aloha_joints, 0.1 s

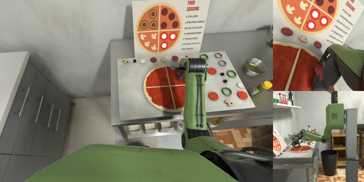R joints 16 6 97 -77 10, 569 -209 963, 0 0 -100, 99 -17 0, 27, tips 16 18 107, 16 76 107, 6 44 65, -10 42 57. Torso joints 847. Camera 114 4 1583, 47 3 -88, 7 -100 0
[0.279, 0.109, 1.699, -1.339, 0.176, 0.28, 0.016, 0.018, 0.107, 0.016, 0.076, 0.107, 0.006, 0.044, 0.065, -0.010, 0.042, 0.057, 0.847]

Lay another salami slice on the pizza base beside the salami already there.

[0.282, 0.110, 1.705, -1.350, 0.176, 0.29, 0.016, 0.018, 0.107, 0.015, 0.076, 0.107, 0.006, 0.044, 0.065, -0.010, 0.041, 0.058, 0.847]
